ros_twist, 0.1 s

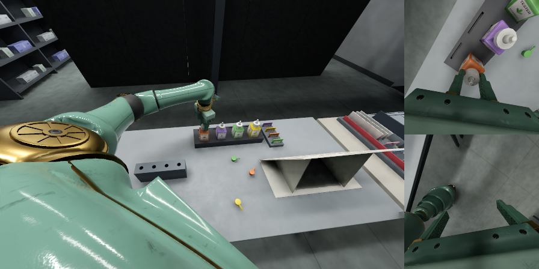R 200 -584 439, 0 0 -100, 0 -100 0, 110. L 496 356 135, -1 0 -100, -33 -94 0, 33. Base. Head 39 49. Camera 106 49 636, 51 42 -75, 63 -77 0

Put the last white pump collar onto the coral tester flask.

right_twist: {linear: {x: 0.000, y: 0.000, z: 0.000}, angular: {x: 0.00, y: 0.00, z: 0.00}}
right_gripper: {position: 0.110}
left_twist: {linear: {x: -0.003, y: -0.004, z: -0.001}, angular: {x: -0.04, y: 0.01, z: -2.04}}
left_gripper: {position: 0.023}
cmd_vel: {linear: {x: 0.000, y: 0.000}, angular: {z: 0.00}}
head: {pan: 0.00, tilt: 0.00}
